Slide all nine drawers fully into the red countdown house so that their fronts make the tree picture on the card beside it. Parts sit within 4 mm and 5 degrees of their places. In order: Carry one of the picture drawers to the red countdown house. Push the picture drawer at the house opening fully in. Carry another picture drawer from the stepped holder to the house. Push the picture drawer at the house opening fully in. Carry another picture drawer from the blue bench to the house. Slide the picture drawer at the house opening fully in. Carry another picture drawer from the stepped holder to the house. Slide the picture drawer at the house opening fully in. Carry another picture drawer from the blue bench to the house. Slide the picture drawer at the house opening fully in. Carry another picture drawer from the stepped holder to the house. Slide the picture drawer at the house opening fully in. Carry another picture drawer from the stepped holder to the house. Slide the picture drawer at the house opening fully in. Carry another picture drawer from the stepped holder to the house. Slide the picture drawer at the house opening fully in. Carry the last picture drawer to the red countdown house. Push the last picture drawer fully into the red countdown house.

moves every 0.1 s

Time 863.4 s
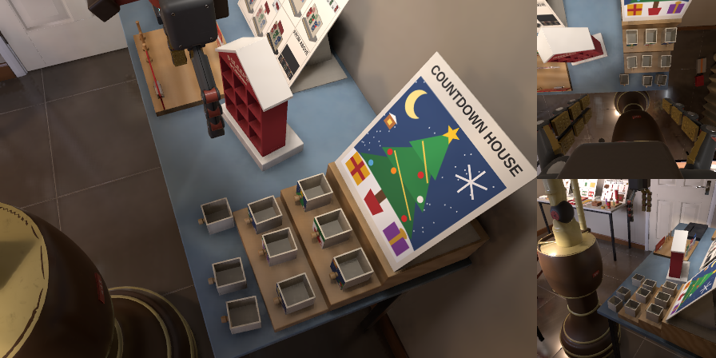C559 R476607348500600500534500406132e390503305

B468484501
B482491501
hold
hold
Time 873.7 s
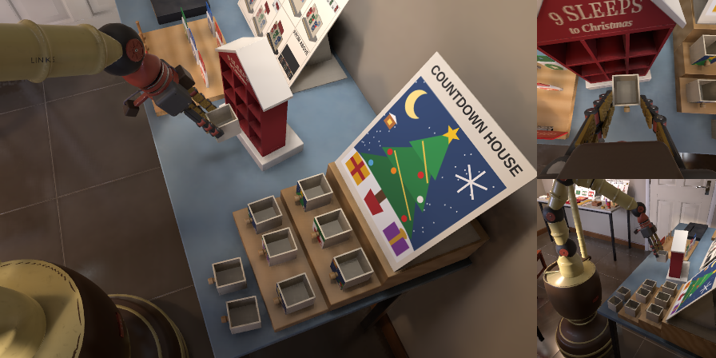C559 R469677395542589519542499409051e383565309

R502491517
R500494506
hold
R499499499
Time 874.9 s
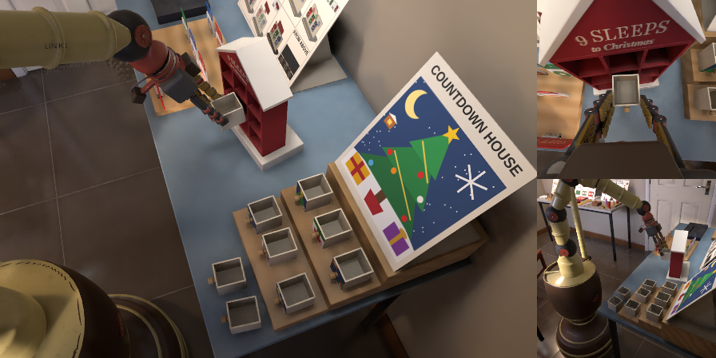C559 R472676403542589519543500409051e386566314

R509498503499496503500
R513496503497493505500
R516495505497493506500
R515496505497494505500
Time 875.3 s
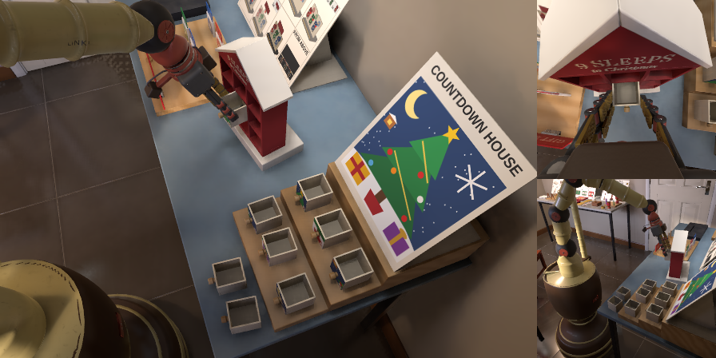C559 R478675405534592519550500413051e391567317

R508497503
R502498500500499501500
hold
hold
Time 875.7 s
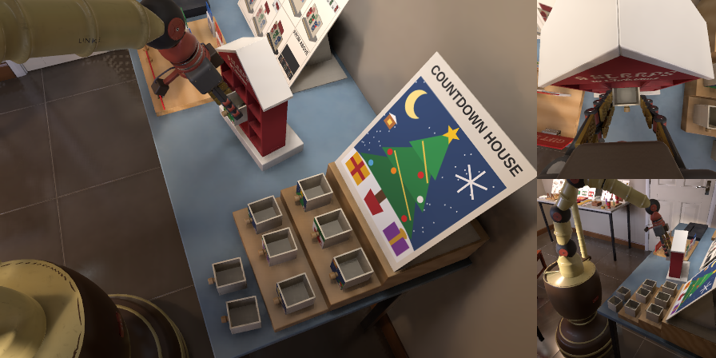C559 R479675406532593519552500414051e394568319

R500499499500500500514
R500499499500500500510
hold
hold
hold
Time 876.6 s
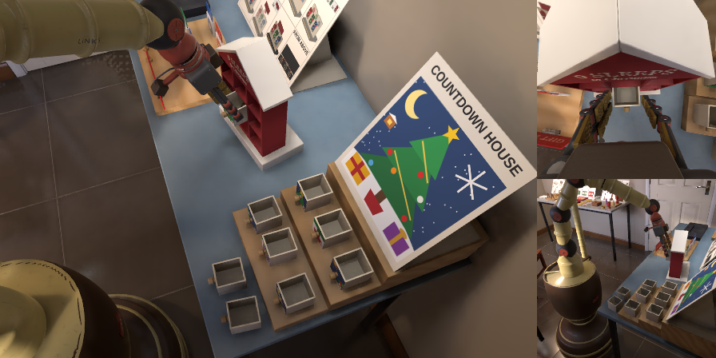C559 R478675406532593519552500414061e393568319

R481502486
R475503481
R480504477
R492506474
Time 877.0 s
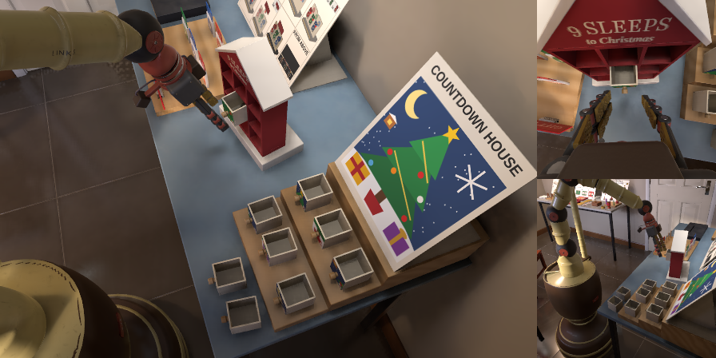C559 R470677399532593520552500414061e387566312

R505507477
R513505484
R517501496
R518499505
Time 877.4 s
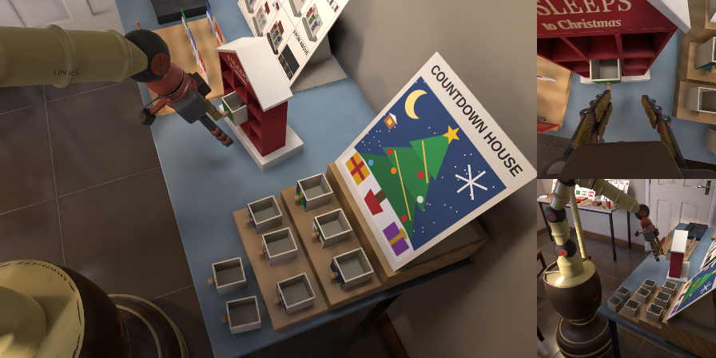C559 R473680392532593519552500415061e388566311

R516497509
R513498507
R509497505
R506497503
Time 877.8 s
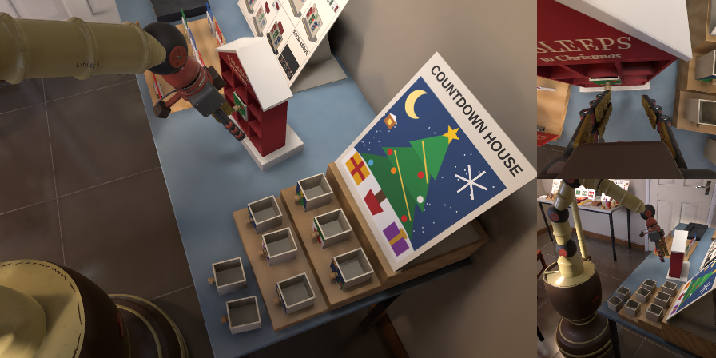C559 R480679396532593519552500414061e393567315

hold
R501498499
hold
hold
R499499494500501500500
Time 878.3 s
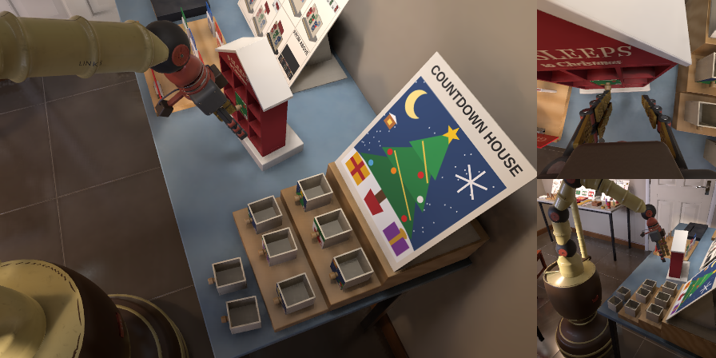C559 R481679396532593519552500415061e393568315

R499499488
R499499477500502500500
R500499467500503500500
R504499457500504500500
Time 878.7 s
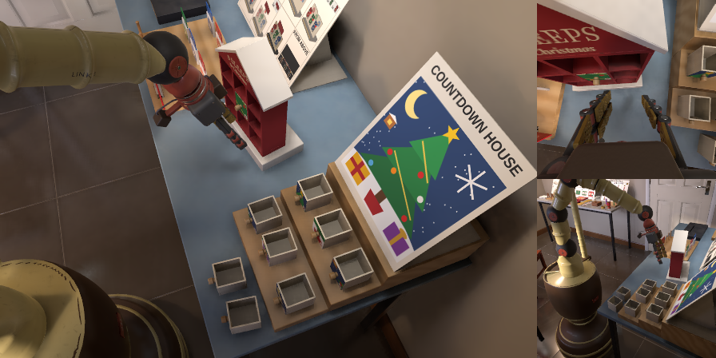C559 R481679388532593518550500413061e391566311

R507500451500505500500
R509500449500505500500
R509501449500505500500
R509501449499505500500
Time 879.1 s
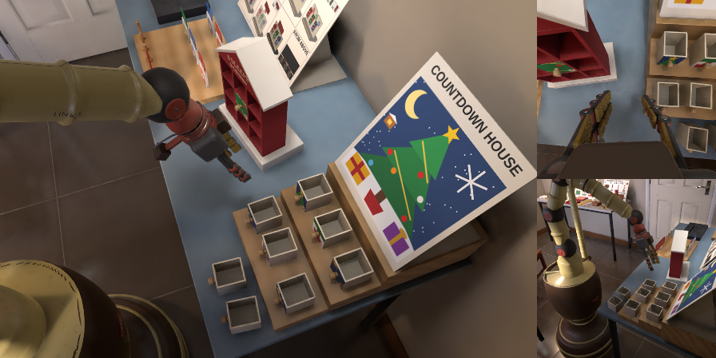C559 R485680367533593517544501410061e386564302

R509501450499505500500
R508501455499504499500
R507502462499504499500
R505502474
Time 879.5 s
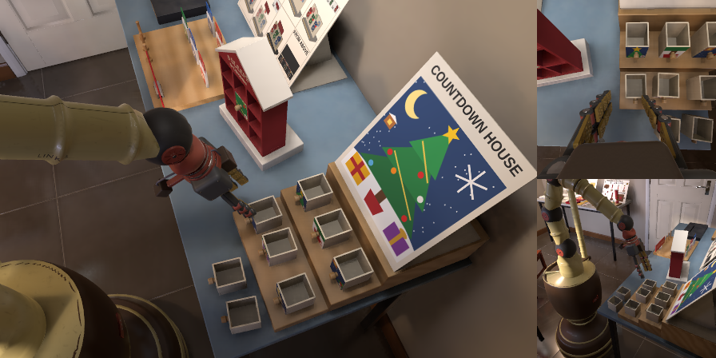C559 R488681349535593515538501408061e383564297

R504501484
R502500492
hold
R499498499
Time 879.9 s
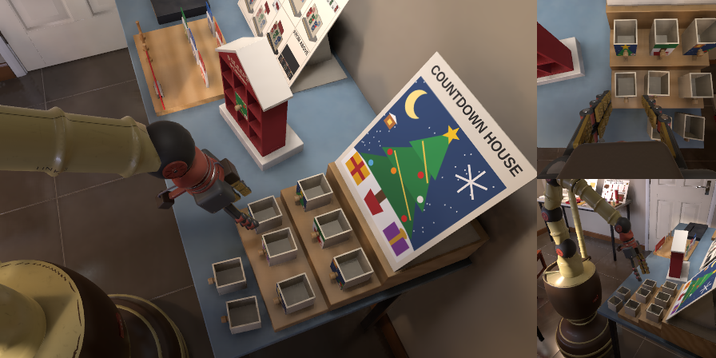C559 R489682344535593514537500407061e383564297

hold
hold
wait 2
R500498500
hold
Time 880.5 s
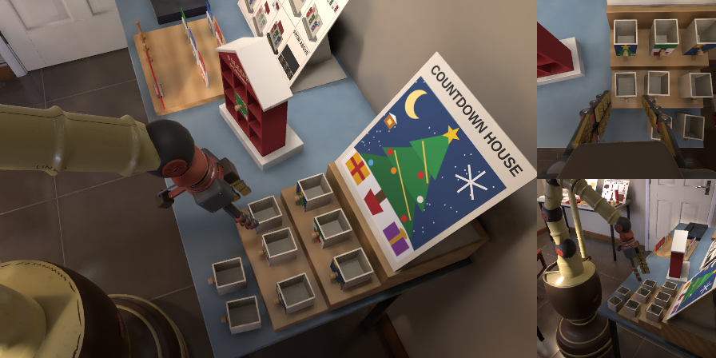C559 R489682345535593514537500407061e383564297

hold
hold
R500502499
R502505500501501500500
R504511501
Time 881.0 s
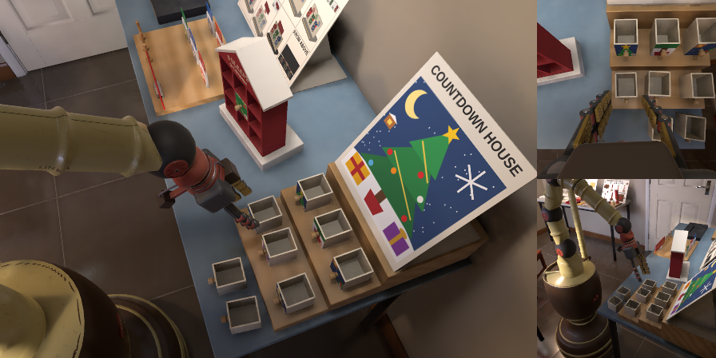C559 R490683345535593514537500407061e384564297

R505515502500501500500
R506518502
R506517502
R504512500
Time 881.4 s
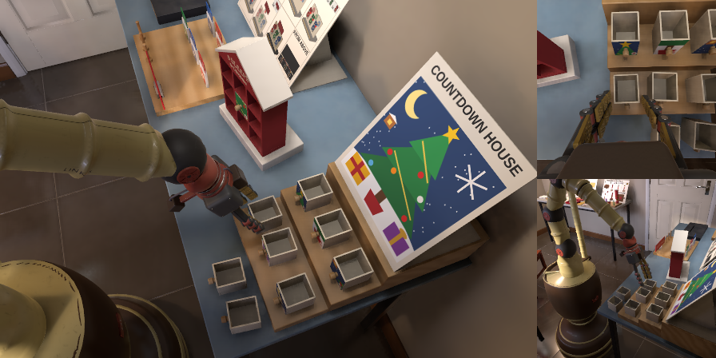C559 R492691346535593513536500407061e390566300

R502507500
hold
R500499499
hold
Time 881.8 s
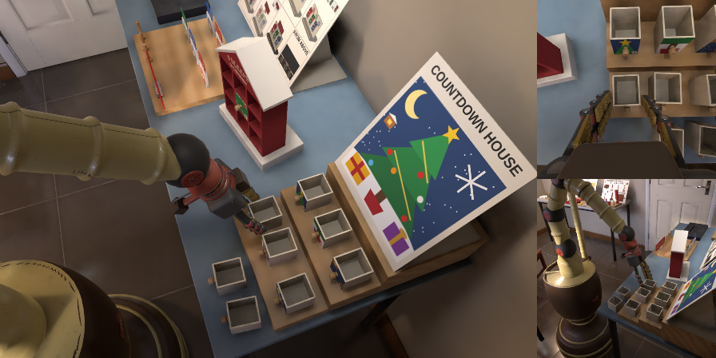C559 R493693346535593513536500407061e392566301

R500499499500500500480
hold
hold
hold
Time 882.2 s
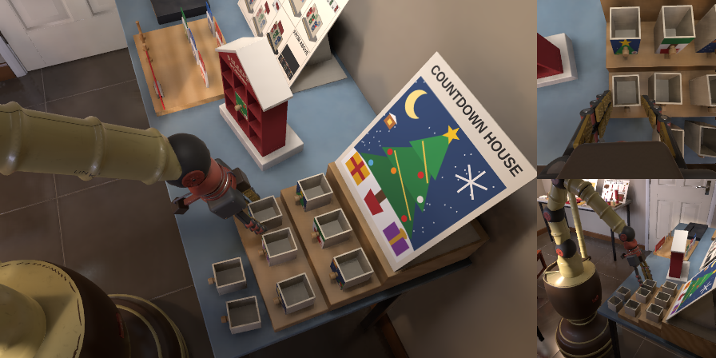C559 R493693347535593513536500407058e392566301

hold
hold
hold
hold
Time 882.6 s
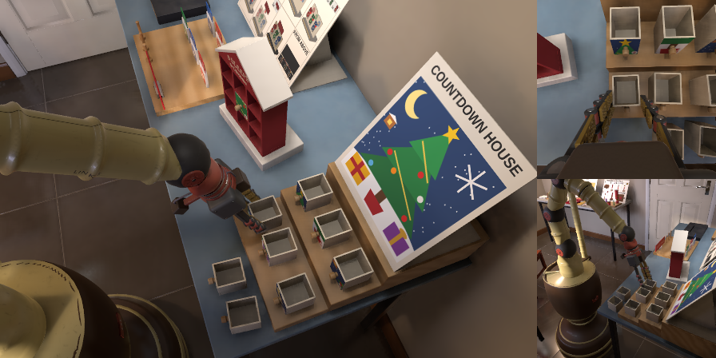C559 R493693347535593513536500407051e392566301

hold
hold
R498493502
R495487506
R490480515
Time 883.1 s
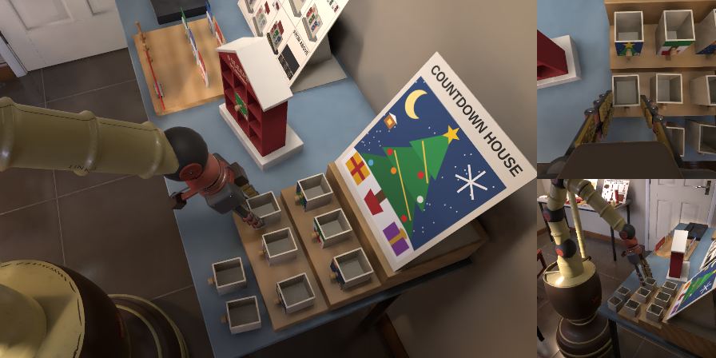C559 R492690349535593513536500407051e391566301

R485475525
R481475537501499499500
R478479544501498498500
R477483548502497497500
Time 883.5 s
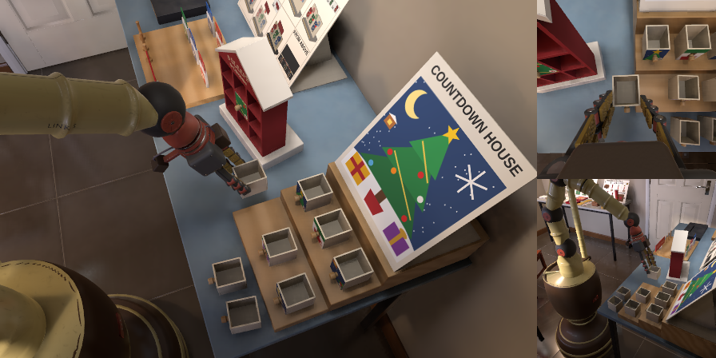C559 R484681365537592514537499407051e385564301

R478483549503497497500
R481485545503497496500
R485487540503496496500
R492491529503497497500
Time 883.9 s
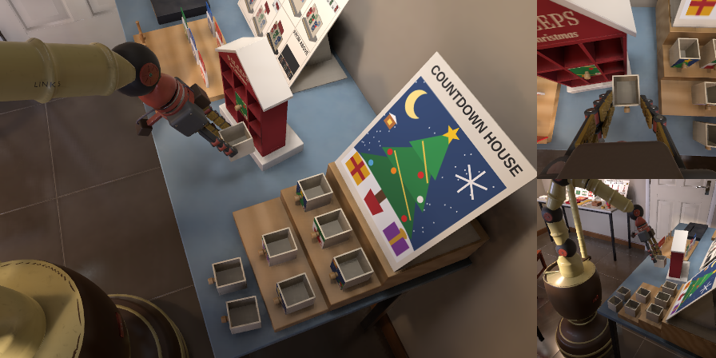C559 R477676384542589518541499409051e383564304

R497493518502498498500
R499497507
hold
R499498499
hold
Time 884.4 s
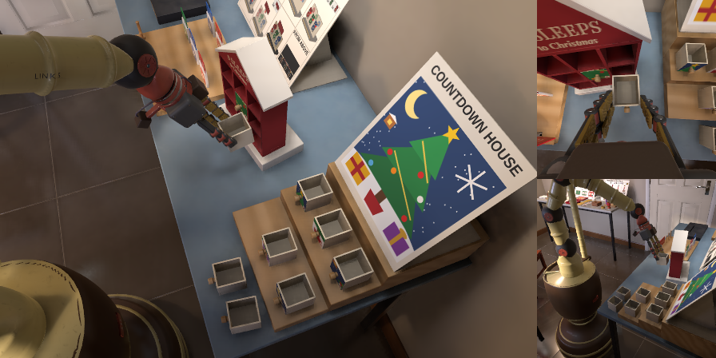C559 R477675388543588520542500409051e383565306

R500498499
R502499501
R505499503
R506500505
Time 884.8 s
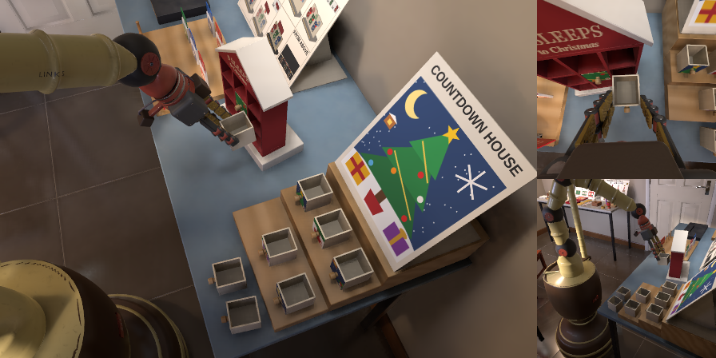C559 R478675389543588520542500409051e384565307

R505501505
R504501505
R504500505500499500500
R508497504499496503500
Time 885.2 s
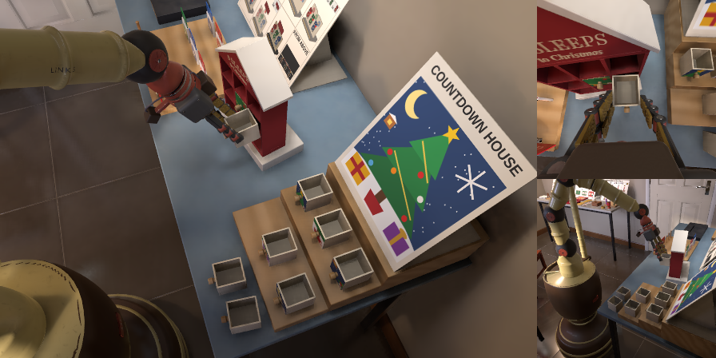C559 R480676391543588519543499410051e387566309

R513495503497493506500
R517495505497492506500
R515497505498494505500
R508497502499497503500
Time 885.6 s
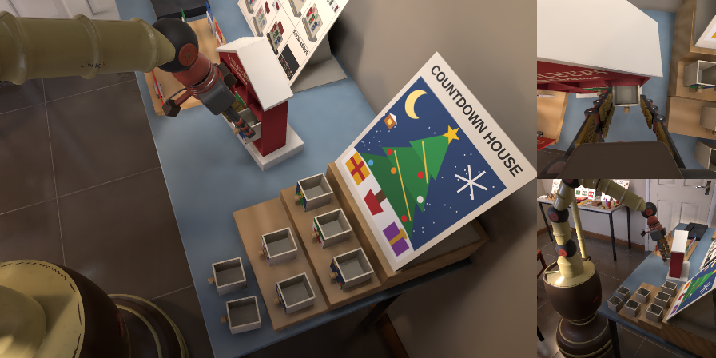C559 R487675393532593520552500414051e393567313

hold
hold
hold
hold
hold
